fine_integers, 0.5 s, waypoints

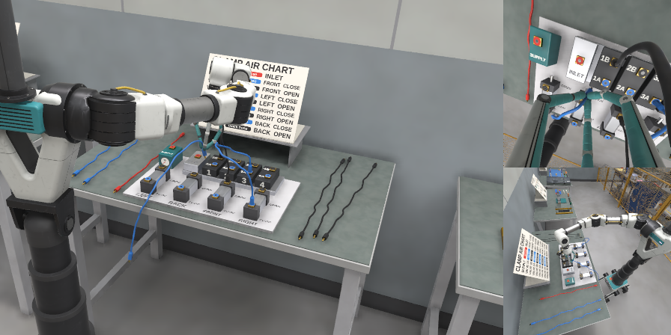R 639 -252 982, -15 16 -98, -36 -93 -9, 4, tips 0 -10 199, 6 3 198, -7 5 200. Base. Camera -934 -678 1803, 86 14 -48, 18 -98 5
63926,-25211,98226,-29526,5402,2617,387,0,-983,19927,594,327,19837,-663,516,19955,0,0,0

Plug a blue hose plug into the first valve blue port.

65324,-28998,97504,-29534,5410,2636,0,0,-179,19657,-41,16,19601,281,-198,19520,2,15,-1
